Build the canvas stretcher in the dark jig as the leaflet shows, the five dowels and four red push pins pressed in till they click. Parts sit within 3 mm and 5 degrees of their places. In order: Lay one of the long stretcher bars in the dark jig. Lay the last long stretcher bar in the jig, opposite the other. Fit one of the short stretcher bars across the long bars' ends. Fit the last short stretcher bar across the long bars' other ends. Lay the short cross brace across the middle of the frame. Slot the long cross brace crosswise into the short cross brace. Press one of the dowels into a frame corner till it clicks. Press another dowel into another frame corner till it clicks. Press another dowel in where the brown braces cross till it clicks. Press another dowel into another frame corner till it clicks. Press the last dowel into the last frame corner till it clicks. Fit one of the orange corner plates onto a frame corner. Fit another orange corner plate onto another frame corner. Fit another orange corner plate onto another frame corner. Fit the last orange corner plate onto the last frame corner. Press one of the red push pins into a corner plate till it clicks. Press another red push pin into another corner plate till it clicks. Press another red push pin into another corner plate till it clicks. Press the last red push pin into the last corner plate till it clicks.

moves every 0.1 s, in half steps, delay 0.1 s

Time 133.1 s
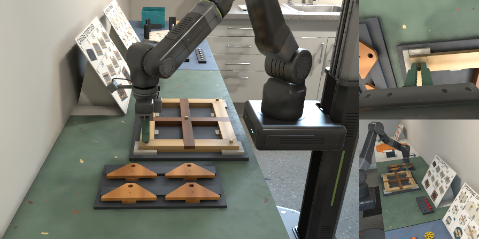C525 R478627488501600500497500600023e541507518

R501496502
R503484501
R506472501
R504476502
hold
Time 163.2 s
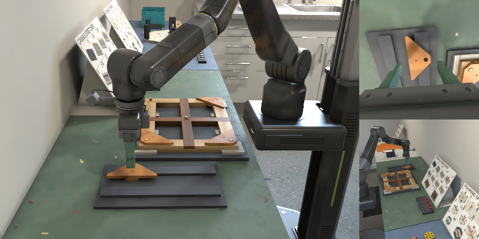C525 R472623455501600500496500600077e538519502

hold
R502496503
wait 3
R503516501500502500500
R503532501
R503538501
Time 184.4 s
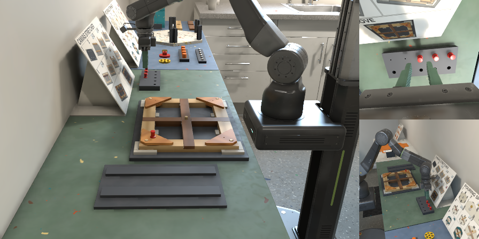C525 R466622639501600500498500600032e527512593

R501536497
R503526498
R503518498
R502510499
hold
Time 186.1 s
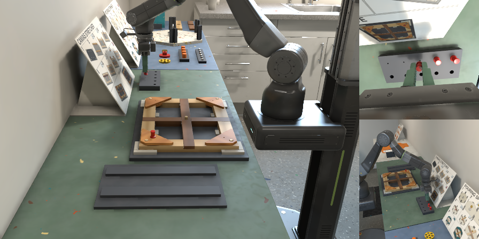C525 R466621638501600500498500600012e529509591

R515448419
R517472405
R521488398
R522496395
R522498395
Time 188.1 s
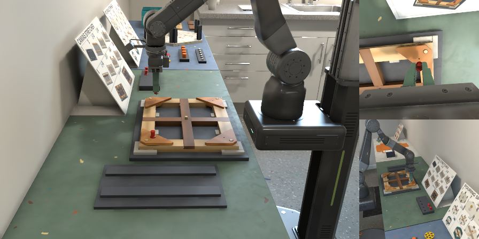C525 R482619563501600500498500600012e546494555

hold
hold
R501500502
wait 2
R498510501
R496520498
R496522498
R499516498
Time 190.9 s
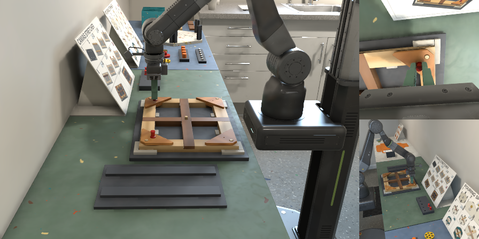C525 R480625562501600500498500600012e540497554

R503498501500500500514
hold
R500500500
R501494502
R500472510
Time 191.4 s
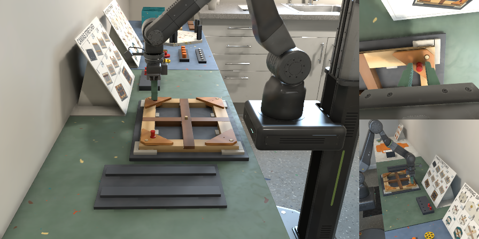C525 R480625563501600500498500600026e541497554

R497454527
R493458563
R488474596500500500506
R484488611
R481496610
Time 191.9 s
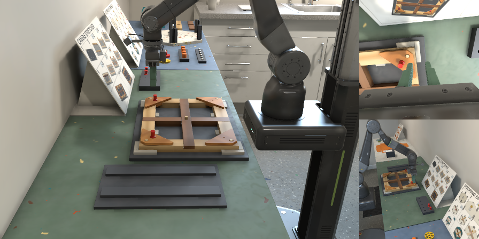C525 R478617578501600500498500600026e544495560

R481500610501500502500
R483500612
R483498612
R481496613
R482494615
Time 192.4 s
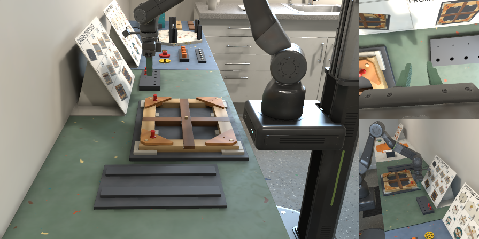C525 R472617611501600500498500600032e536501577

R484496613
R485500612
R486506610
R485506601
R482508586
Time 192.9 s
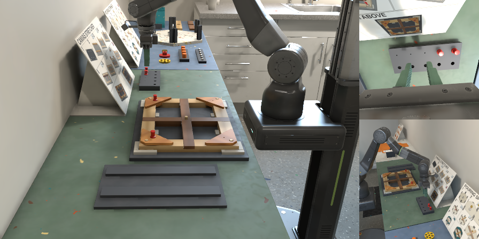C525 R468617638501600500498500600032e531507589

R486512564
R493514539
R500508517
R502502503
hold
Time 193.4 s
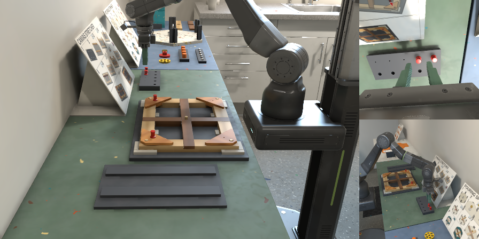C525 R465620651501600500498500600032e526515598

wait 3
R501496497
hold
R502498496
hold
hold
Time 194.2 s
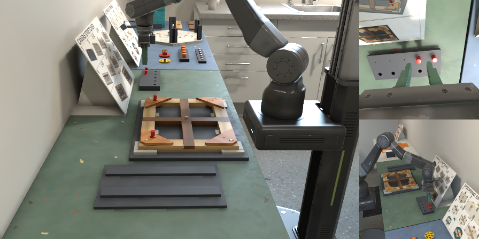C525 R465620650501600500498500600032e526515598

R502500499
R503516498
R505532497
R506538498
R503532501
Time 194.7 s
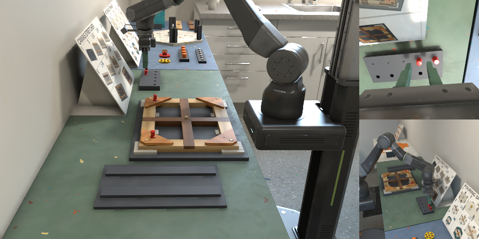C525 R466626650501600500498500600032e524517599

R502524499
R502516496
R502506496
hold
hold
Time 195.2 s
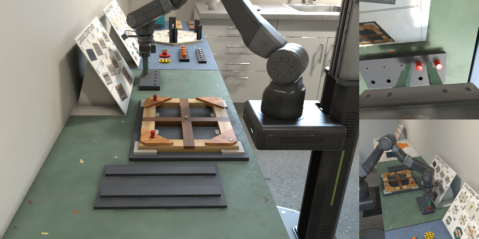C525 R466630650501600500498500600032e523518600

R502498499500500500468
hold
hold
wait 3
R502482499
R503452501
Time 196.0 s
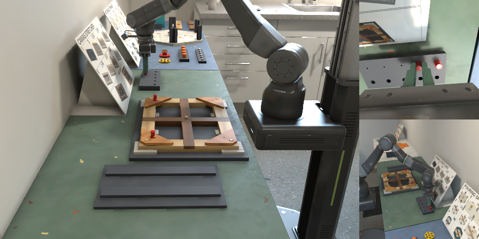C525 R466630650501600500498500600012e523518600

R512428489
R528420466
R544434440
R559460420
R568482412
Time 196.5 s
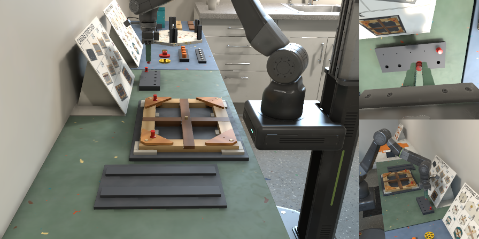C525 R471614644500600500498500600012e532508593

R571490412
R571494412
R571498409
R570500408
R570500408
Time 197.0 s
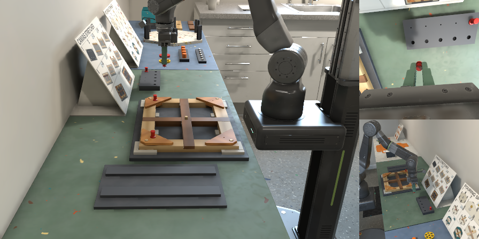C525 R489612620500600500498500600012e548495579

R570500408
R569498411
R568498412
R568498412
R568498412
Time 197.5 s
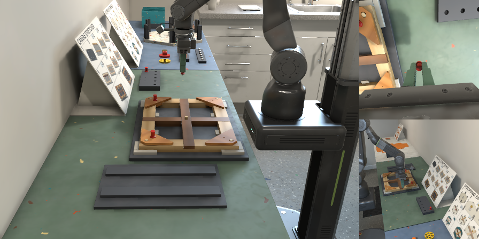C525 R509612594500600501498499600012e568486565

R569498411
R566502413
R562504418
R555512428
R544520440
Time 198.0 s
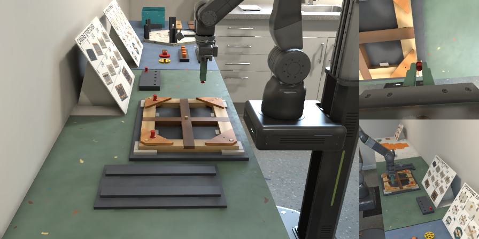C525 R526612571500600501498499600012e586483560

R529526458
R514526478
R503520491
R501510497
hold
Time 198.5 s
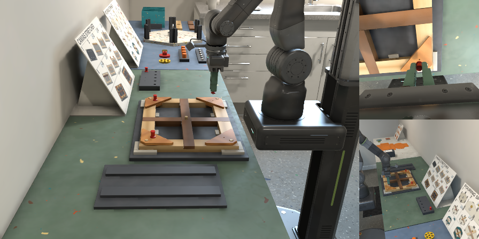C525 R531618564501600500498500600012e584483559

hold
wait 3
R498502501
hold
hold
hold
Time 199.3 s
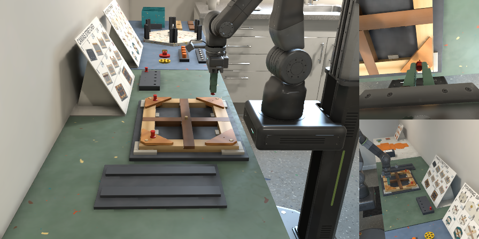C525 R531619564501600500498500600012e583484559

R501510502
R504520502
R504522502
R501518502
R501514502
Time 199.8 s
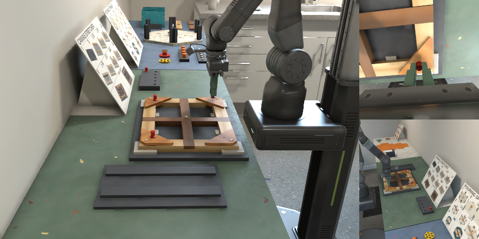C525 R532622564501600500498500600012e579484558

R500514500
R500516500
R501518502
R501514502
R503512501
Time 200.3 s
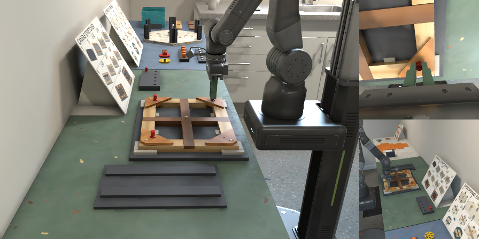C525 R532625564500600500498500600012e574485557

R503510501
R503508501
hold
hold
R500500500500500500500
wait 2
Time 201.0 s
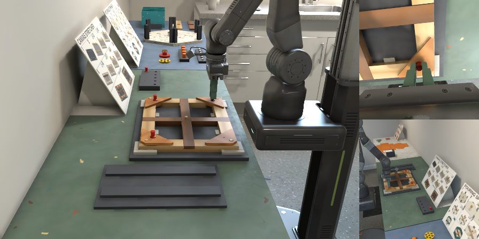C525 R532625564500600500498500600012e575485557

hold
hold
hold
hold
hold
R500500500500500500514
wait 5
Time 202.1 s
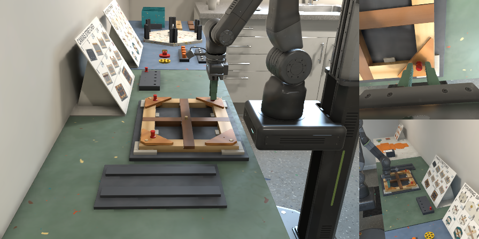C525 R531625564500600500498500600026e575485557

R501494502
R499474506
R493458517
R473462545
R452474572502500499506
R437486585
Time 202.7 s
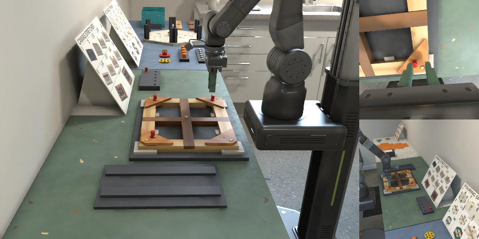C525 R528618571500600500498500600026e579484560

R434494587
R438498589500500500500
R443498593
R443500593
R441504590
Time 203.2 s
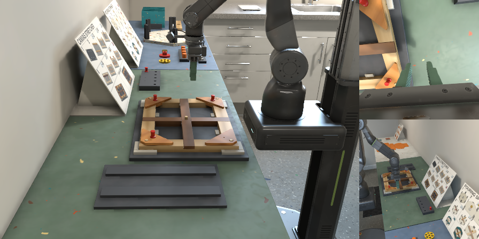C525 R512616595501600499498501600032e563487568

R441504587
R441502587
R439500588
R436498590
R438498589
